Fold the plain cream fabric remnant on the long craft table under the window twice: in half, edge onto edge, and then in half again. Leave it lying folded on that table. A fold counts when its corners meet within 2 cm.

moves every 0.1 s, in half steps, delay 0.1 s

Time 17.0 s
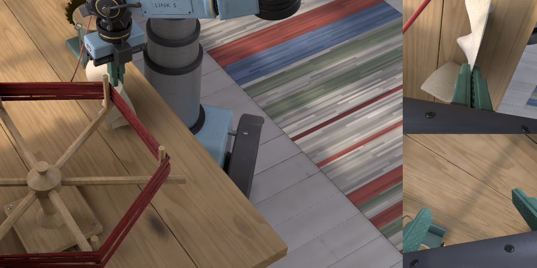C548 R384714520500600500402500521110e354670588 L466747506494600495585507553002e539677501

L549542531473500545500
L555548537475502541500
L555550537476506540500
L549548534479510537500
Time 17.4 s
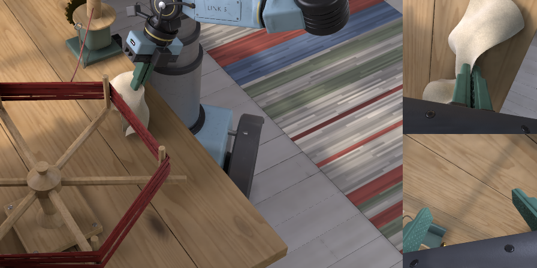C548 R384714520500600500402500521110e354670588 L477757513463590477577544547002e563686502

L541542528483510532500
L530530519484510525500
L522518513489510518500
L511508506494506511500
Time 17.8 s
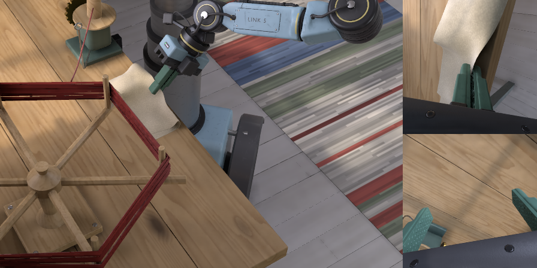C548 R384713520500600500402500521110e354670588 L485765519443577471568564535002e582700511

hold
hold
hold
hold
